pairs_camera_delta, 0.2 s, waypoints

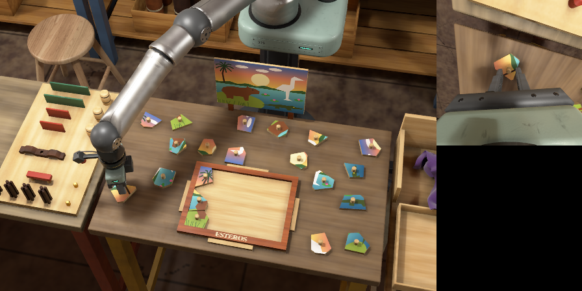R -266 108 1708, 5 58 81, -12 -80 58, 28. Base. Camera 1480, -5 -58 -81

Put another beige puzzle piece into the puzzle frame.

position x=+0 y=+1 z=+0 | base forward=+0 left=+0 turn_left=+0.0
